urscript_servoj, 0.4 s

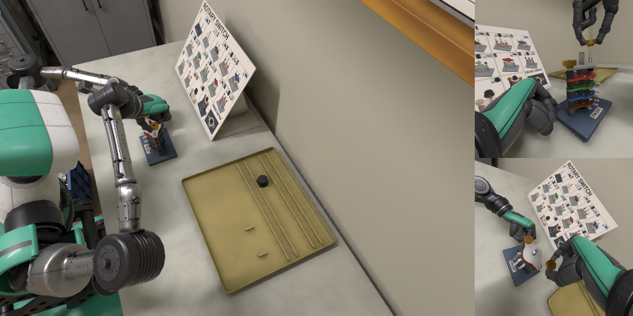R joints 151 33 -82 109 100 -79 48, 485 25 166, 1 1 -100, 83 56 1, 9, tips 16 30 124, 15 64 125, 6 45 63, -10 43 56, -22 42 51. L joints 107 89 -84 130 141 -21 -20, 517 127 24, 6 -74 -67, -78 39 -49, 0, tips 21 -44 80, 18 -45 124, 6 -43 74, -10 -40 67, -22 -39 60. Torso joints 48. Base. Camera 432 -577 806, 27 51 -82, 89 -45 2
servoj([2.6271, 0.5739, -1.4323, 1.8980, 1.7381, -1.3724, 0.8364]) # right
rq_move(230) # right
set_thumb([0.016, 0.030, 0.124]) # right
set_index([0.015, 0.064, 0.125]) # right
set_middle([0.006, 0.045, 0.063]) # right
set_ring([-0.010, 0.043, 0.056]) # right
set_little([-0.022, 0.042, 0.051]) # right
servoj([1.8639, 1.5463, -1.4607, 2.2622, 2.4621, -0.3632, -0.3513]) # left
rq_move(255) # left
set_thumb([0.021, -0.044, 0.080]) # left
set_index([0.018, -0.045, 0.124]) # left
set_middle([0.006, -0.043, 0.074]) # left
set_ring([-0.010, -0.040, 0.067]) # left
set_little([-0.022, -0.039, 0.060]) # left
set_torso([0.048])
set_base([0.000, 0.000, 0.0000])

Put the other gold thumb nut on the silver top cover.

servoj([2.6056, 0.5546, -1.4393, 1.9168, 1.7161, -1.3497, 0.8582]) # right
rq_move(255) # right
set_thumb([0.016, 0.041, 0.121]) # right
set_index([0.017, 0.054, 0.122]) # right
set_little([-0.021, 0.041, 0.051]) # right
servoj([1.8607, 1.5449, -1.4632, 2.2606, 2.4661, -0.3611, -0.3586]) # left
set_thumb([0.021, -0.044, 0.081]) # left
set_index([0.017, -0.048, 0.124]) # left
set_ring([-0.010, -0.040, 0.066]) # left
set_torso([0.049])
